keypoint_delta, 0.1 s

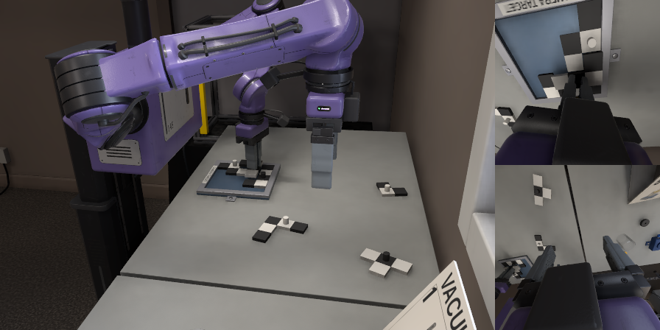R 108 306 639, 0 100 0, -24 0 -97, 94. L -4 532 1142, 0 100 0, 52 0 85, 11. Base. Camera 1423, -2 43 90, 100 4 0

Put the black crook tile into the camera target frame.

R500500500 L501505499494500491506500510 B500500500
